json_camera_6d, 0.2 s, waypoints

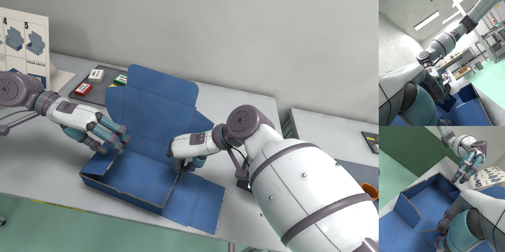R -21 122 601, -18 59 79, -97 -26 -3, 1, tips 22 44 153, 30 65 155, 6 66 155. L -214 59 545, 44 68 59, -88 17 45, 44, tips 21 -26 153, 30 -90 155, 6 -91 154. Base. Camera 599, 13 -66 -74
{"right": {"position": [-0.021, 0.122, 0.601], "rotation": [-0.182, 0.765, -0.618, -0.966, -0.256, -0.033], "gripper": 0.001, "thumb": [0.022, 0.044, 0.153], "index": [0.030, 0.065, 0.155], "middle": [0.006, 0.066, 0.155]}, "left": {"position": [-0.214, 0.059, 0.545], "rotation": [-0.202, 0.717, -0.668, -0.875, 0.174, 0.451], "gripper": 0.044, "thumb": [0.021, -0.026, 0.153], "index": [0.030, -0.090, 0.155], "middle": [0.006, -0.091, 0.154]}, "base": [0.000, 0.000, 0.000]}

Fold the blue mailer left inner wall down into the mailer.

{"right": {"position": [-0.021, 0.121, 0.601], "rotation": [-0.182, 0.763, -0.621, -0.966, -0.256, -0.030], "gripper": 0.000, "thumb": [0.021, 0.049, 0.152], "index": [0.029, 0.060, 0.153], "middle": [0.006, 0.064, 0.155]}, "left": {"position": [-0.215, 0.059, 0.546], "rotation": [-0.202, 0.717, -0.668, -0.875, 0.175, 0.452], "gripper": 0.043, "thumb": [0.021, -0.026, 0.153], "index": [0.030, -0.089, 0.155], "middle": [0.006, -0.091, 0.154]}, "base": [0.000, 0.000, -0.001]}
